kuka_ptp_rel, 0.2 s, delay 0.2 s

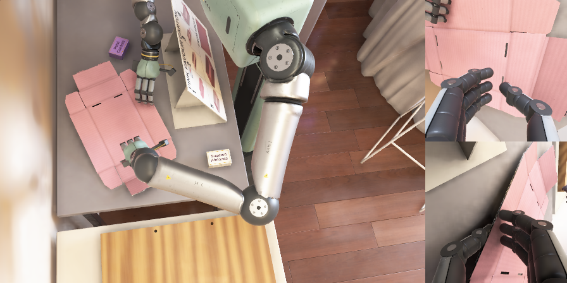R joints 31 61 -89 130 -5 -34 53, 345 -66 36, 38 57 -73, 48 55 68, 4, tips 0 -9 141, 23 13 145, 0 13 145, -23 12 144. L joints 51 51 -66 108 -66 -5 48, 467 129 90, 2 -50 -87, -4 87 -50, 10, tips 0 14 145, 23 -13 147, 0 -13 147, -23 -13 146. Torso joints 815. Base. Camera 534 605 1285, -24 -31 -92, -89 45 8

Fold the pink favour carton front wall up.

R: GRIP(0.0)
R: SET_thumb({thumb_x 0.0, thumb_y -1.2, thumb_z 1.2})
R: SET_ring({ring_x 0.0, ring_y -1.4, ring_z -0.8})
L: PTP_REL {A1 0.41, A2 -6.10, A3 -1.30, A4 -3.36, A5 0.29, A6 -3.01, A7 1.33}
L: GRIP(10.2)
